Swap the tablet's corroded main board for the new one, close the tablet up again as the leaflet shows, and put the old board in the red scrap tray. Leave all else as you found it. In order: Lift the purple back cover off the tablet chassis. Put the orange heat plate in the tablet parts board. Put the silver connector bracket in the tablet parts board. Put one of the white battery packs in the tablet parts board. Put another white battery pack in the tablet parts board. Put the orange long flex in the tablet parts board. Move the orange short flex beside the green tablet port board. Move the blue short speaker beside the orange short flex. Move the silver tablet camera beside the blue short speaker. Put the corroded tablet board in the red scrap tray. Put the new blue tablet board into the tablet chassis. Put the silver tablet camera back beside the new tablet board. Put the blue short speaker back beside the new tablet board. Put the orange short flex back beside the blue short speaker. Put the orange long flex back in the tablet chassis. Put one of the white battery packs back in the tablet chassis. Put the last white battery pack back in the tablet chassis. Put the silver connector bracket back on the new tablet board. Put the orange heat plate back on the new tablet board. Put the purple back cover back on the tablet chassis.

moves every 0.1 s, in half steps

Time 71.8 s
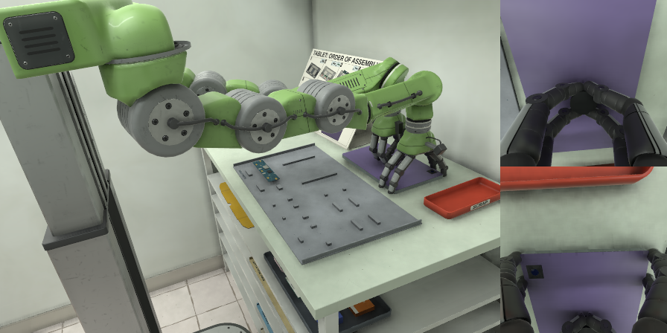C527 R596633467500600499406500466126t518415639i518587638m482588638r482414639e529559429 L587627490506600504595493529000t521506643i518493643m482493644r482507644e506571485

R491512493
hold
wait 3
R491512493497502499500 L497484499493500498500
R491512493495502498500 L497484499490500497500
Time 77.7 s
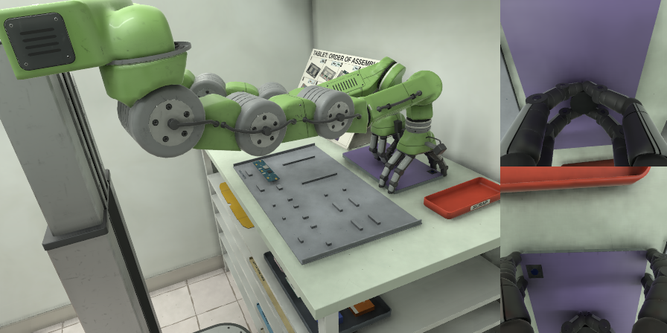C527 R595633467500600500406500467126t518414639i518586639m482586638r482414638e529562429 L587627490507600501595493529000t521504642i518494642m482494644r482508645e506573486

L494498500501500502500e503492501
Ri500458511m500448511r500538511
hold
hold
Rt500526509i500460511m500451512r500537511
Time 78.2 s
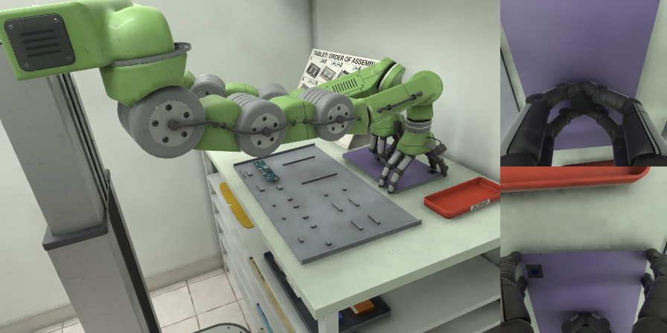C527 R595633467500600500406500467126t519414639i518586639m482586638r482414638e529564429 L587627490508600501595492529000t521504642i518494642m482494644r482507644e506573486

R495500493t500512505i500482508m500477509r500517507
Rt500499500i500501500m500501500r500500501
Rt500499499i500501499m500501499r500499499
R494498496t500499499i500502499m500502499r500499499
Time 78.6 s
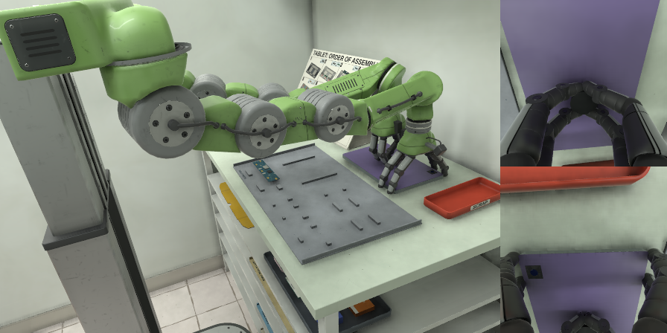C527 R595633467500600500406500467126t519411638i518588638m482589637r482411637e529564428 L587627490508600501595493530000t521504642i518494642m482494644r482507644e506573486

Rt500499499i500501499m500501499r500499499
Rt500498498i500502498m500502498r500498498
Rt500490491i500510493m500510493r500489493
Rt500491492i500511493m500511493r500489493
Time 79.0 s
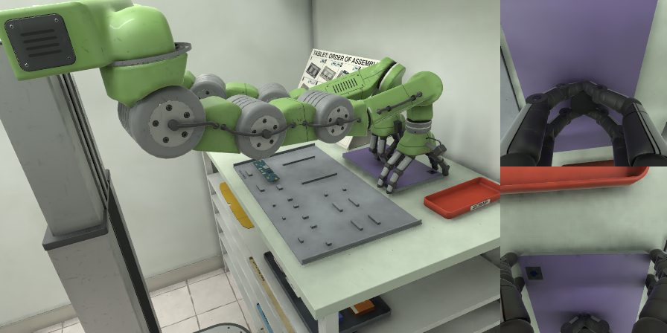C527 R595633467500600500406500467126t519408634i518592635m482592635r482408635e528565428 L587627490507600501595493530000t521504642i518494642m482495643r482507644e506573486

Rt500494495i500507496m500507496r500493496 Lt497476485m500535473r500462472
Rt500499500i500501500m500501500r500499500
Rt500501501m500499501
hold
